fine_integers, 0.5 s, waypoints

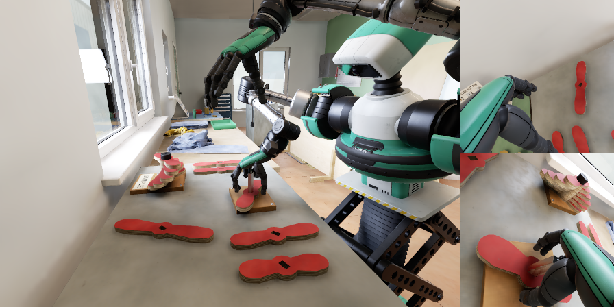R 415 -162 42, -2 -1 -100, 71 -70 -1, 70, tips 15 4 124, 24 88 126, 7 89 125, -10 41 62, -22 40 56. L 524 -10 332, 0 0 -100, -100 0 0, 96, tips 15 12 123, 21 -106 124, 4 -106 125, -13 -107 122, -28 -104 102. Base. Camera 722 424 362, -36 -89 -29, -92 39 -2
41465,-16217,4179,-28984,-12091,274,6987,1483,392,12448,2428,8836,12555,657,8921,12512,-1022,4088,6165,-2153,3974,5590,52423,-970,33203,22210,-22207,-6,9600,1508,1200,12309,2109,-10566,12424,398,-10620,12530,-1253,-10689,12154,-2814,-10439,10221,0,0,0

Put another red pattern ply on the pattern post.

41403,-18166,12962,-30291,-8411,318,6979,1463,430,12451,2421,8814,12547,653,8945,12502,-1029,4069,6546,-2143,3907,5933,52422,-975,33219,22213,-22209,3,9600,1508,1200,12309,2109,-10566,12424,398,-10620,12530,-1253,-10689,12154,-2814,-10439,10221,2,0,0
